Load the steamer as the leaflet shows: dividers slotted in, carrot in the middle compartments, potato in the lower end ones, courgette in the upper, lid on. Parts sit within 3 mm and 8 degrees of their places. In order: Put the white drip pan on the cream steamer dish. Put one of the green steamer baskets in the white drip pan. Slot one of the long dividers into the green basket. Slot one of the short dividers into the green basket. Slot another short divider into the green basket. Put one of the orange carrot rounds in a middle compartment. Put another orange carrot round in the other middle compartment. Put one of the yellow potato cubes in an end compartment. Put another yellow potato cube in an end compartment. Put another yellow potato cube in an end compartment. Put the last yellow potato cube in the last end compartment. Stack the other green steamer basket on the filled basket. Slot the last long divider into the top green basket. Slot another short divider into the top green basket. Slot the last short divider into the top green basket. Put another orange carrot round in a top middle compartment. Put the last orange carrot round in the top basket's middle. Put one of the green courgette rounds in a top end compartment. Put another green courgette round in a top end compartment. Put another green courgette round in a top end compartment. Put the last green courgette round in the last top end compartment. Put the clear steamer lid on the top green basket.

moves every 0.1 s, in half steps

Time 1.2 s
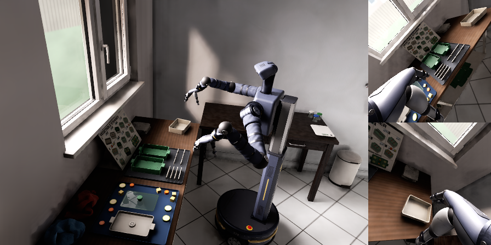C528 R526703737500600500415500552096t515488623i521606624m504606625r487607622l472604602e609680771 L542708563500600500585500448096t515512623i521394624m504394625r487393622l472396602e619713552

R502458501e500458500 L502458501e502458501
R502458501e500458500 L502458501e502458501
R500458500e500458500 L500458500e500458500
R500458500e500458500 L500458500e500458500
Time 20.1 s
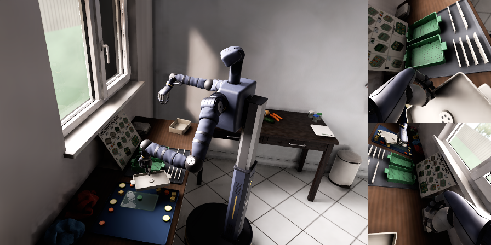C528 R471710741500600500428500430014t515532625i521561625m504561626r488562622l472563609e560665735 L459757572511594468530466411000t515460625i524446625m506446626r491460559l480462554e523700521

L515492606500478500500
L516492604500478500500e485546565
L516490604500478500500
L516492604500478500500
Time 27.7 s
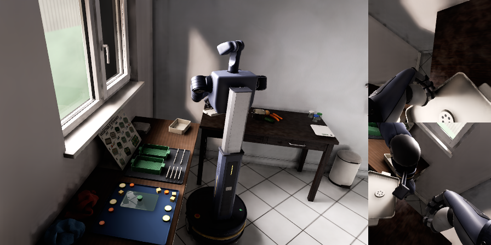C528 R594710843500600500400500500014t515532625i521561625m504561626r488562622l472563609e650665778 L576748813519593468546463419000t516460625i524446625m506446626r491460559l480462554e533692738

B500500575
B500500578
B500500579
B500500579
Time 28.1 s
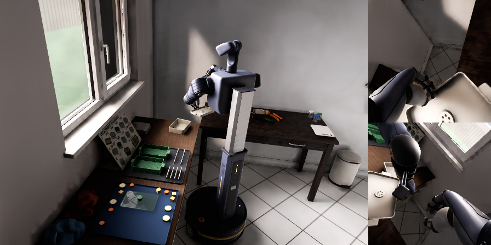C528 R553710839500600500403500477014t515532625i521561625m504561626r488562622l472563609e623665789 L543749806525593473564463432000t516460625i524446625m506446626r491460559l480462554e519692722

B500500577
B500500574
B500500570
B500500564
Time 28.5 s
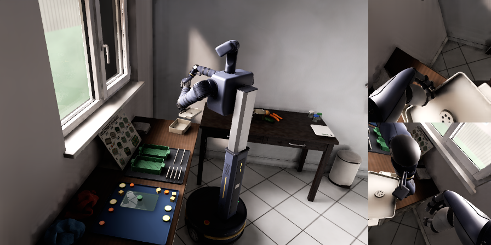C528 R511710823500600500412500453014t515532625i521561625m504561626r488562622l472563609e594665792 L509749788532593481579463451000t516460625i524446625m506446626r491460559l480462554e508692704

B500500557
B500500550
B500500542
R504498501 L504498501 B500500532
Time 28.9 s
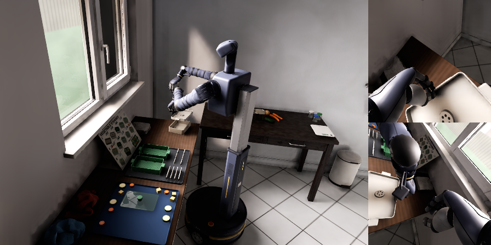C528 R487710808500600500420500439014t515532625i521561625m504561626r488562622l472563609e575665791 L491749774534593486586463464000t516460625i524446625m506446626r491460559l480462554e503692691

B500500522
R503500503 B500500512
R505500504 L504498501
hold
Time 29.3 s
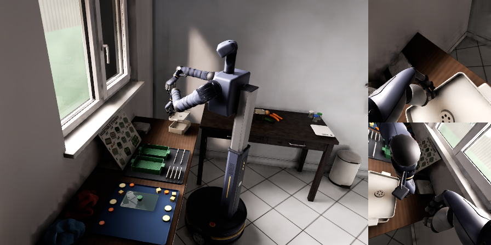C528 R482710804500600500423500436014t515532625i521561625m504561626r488562622l472563609e569665791 L487749770535593488587463468000t516460625i524446625m506446626r491460559l480462554e503692687

hold
hold
L498498499
hold
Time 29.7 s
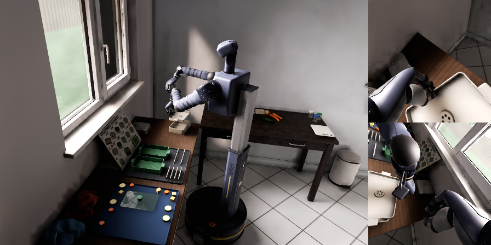C528 R482710804500600500423500436014t515532625i521561625m504561626r488562622l472563609e570665791 L487749770535593487587463468000t516460625i524446625m506446626r491460559l480462554e503692687

hold
hold
L503524503e499494504
L505548504500502500500e499490508
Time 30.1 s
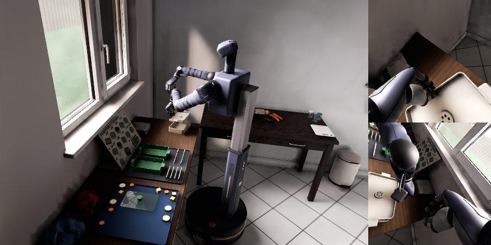C528 R482710804500600500423500436014t515532625i521561625m504561626r488562622l472563609e570665791 L488751770535593488587463468000t516460624i524446625m506446626r491460559l480462554e503692688

L503544503e501490509
L503528503e499490508
L504516501e496492505
Le495492503
